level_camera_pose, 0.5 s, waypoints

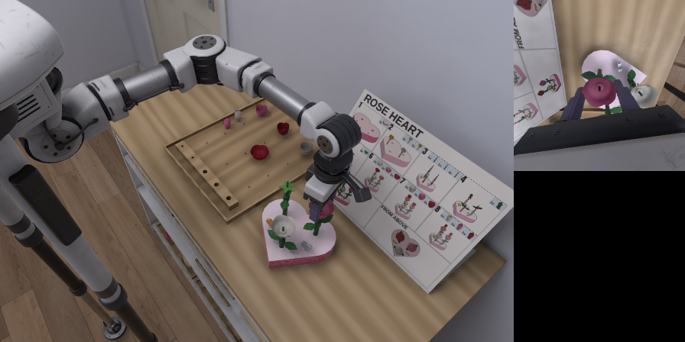R 146 702 491, 0 100 0, -62 0 -79, 54. Base. Camera 858, 0 76 65, 100 0 0
R536675373500600500438500421054 B500500500

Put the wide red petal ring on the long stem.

R536676373500600500438500421065
